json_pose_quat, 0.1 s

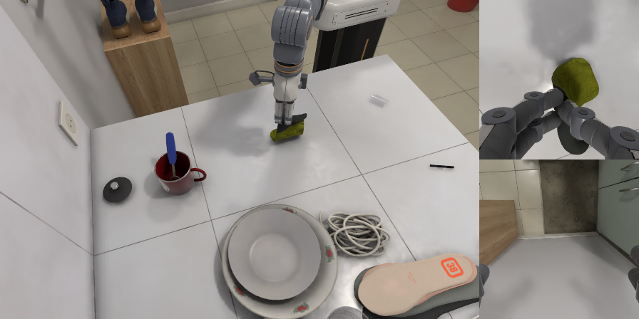R 668 46 257, 0 0 -100, 0 100 0, 126, tips 0 -75 146, 12 74 147, -12 74 147. L 375 587 115, 0 0 -100, -47 -88 0, 0, tips 0 8 146, 12 -5 148, -12 -5 147. Camera 599 1068 696, -12 -56 -82, -96 29 -6
{"right": {"position": [0.668, 0.046, 0.257], "rotation": [0.000, 0.000, -1.000, -0.001], "gripper": 0.126, "thumb": [0.000, -0.075, 0.146], "index": [0.012, 0.074, 0.147], "middle": [-0.012, 0.074, 0.147]}, "left": {"position": [0.375, 0.587, 0.115], "rotation": [0.001, -0.971, 0.240, -0.001], "gripper": 0.000, "thumb": [0.000, 0.008, 0.146], "index": [0.012, -0.005, 0.148], "middle": [-0.012, -0.005, 0.147]}}

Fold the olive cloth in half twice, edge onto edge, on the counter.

{"left": {"position": [0.386, 0.607, 0.084], "rotation": [0.000, -0.970, 0.242, -0.001], "thumb": [0.000, -0.009, 0.138], "index": [0.012, 0.011, 0.141], "middle": [-0.012, 0.009, 0.141]}}
